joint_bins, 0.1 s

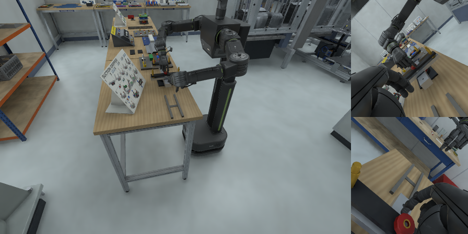R joints 81 27 -93 101 94 -49 -21, 444 48 1009, -2 1 -100, 0 100 1, 10, tips 1 24 103, 22 56 105, 5 37 58, -8 34 53, -18 34 48. L joints 82 77 -91 82 147 -80 -94, 445 355 1070, 0 -34 -94, 0 94 -34, 52, tips 13 -7 105, 20 -71 106, 6 -72 105, -9 -34 55, -18 -33 50. Torso joints 806. Base. Camera 655 1177 1595, -19 -71 -67, -97 24 2

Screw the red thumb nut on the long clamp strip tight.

128 128 128 128 128 128 128 0 129 128 128 127 128 128 128 128 128 128 128 128 128 128 128 128 128 128 128 128 128 128 165 128 128 128 128 128 128 128 128 128 128 128 128 128 128 128 128 128 128 128
